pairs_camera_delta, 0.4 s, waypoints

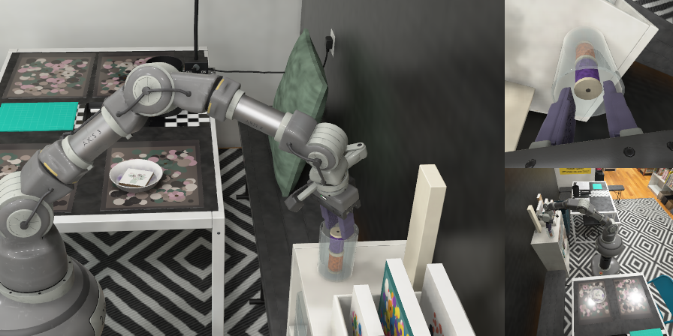R 177 119 1603, 19 71 68, -64 -43 63, 35. Camera 1257, 3 -84 -54

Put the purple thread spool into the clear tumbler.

position x=-30 y=-55 z=-35 rotation rx=+0.0 ry=+0.1 rz=+0.0 grip=+40
